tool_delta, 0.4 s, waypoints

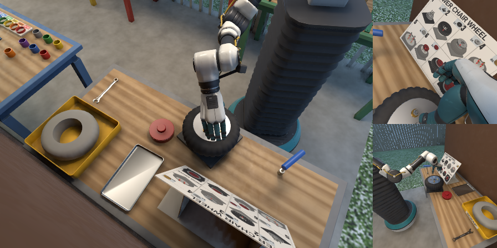R 110 689 402, 20 98 -3, 1 -3 -100, 75, tips 15 2 124, 21 92 125, 4 92 126, -12 92 121, -27 94 107. Base. Camera 887, -1 86 51, 100 1 0

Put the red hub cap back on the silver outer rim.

R365444469499484531499t500500500i500499500m500500500r500500500l500500500 B500500500
